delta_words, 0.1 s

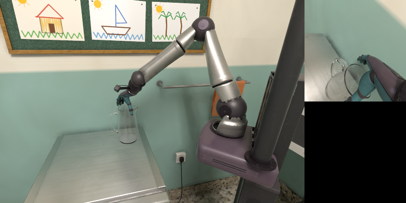R -153 372 839, -4 100 6, -62 -7 78, 96, tips 15 -24 116, 21 118 117, 4 118 118, -12 119 114, -28 114 95. Camera 576, 0 36 93, 100 -1 0

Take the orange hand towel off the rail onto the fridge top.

R up 21t500500500m500500500r500500500l500501499
